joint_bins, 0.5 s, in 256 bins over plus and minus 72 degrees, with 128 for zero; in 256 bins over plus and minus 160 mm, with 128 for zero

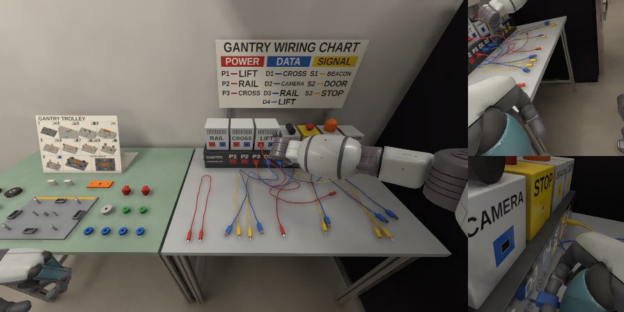R joints 103 40 -100 88 39 -90 152, 865 -304 44, 45 0 -89, 5 -100 3, 3, tips 24 43 133, 27 75 135, 9 56 79. L joints 88 115 -86 134 127 -55 -55, 295 413 143, -22 -13 -97, -50 86 0, 11, tips 24 -36 133, 26 -81 135, 8 -54 93. Torso joints 479. Base. Head 0 37. Camera 203 0 605, 80 0 -60, 0 -100 0

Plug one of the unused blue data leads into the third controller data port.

128 127 128 127 128 128 127 0 128 134 125 129 123 125 128 128 128 128 128 128 128 128 128 128 24 128 128 128 128 128 128 128 128 128 128 128 128 128 128 128
